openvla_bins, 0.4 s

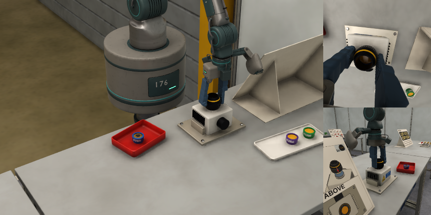R 204 -29 1836, 2 84 54, 92 -22 32, 55. Base. Camera 1082, -1 -84 -54

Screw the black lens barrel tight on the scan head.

129 132 124 129 171 156 129 128 128 128
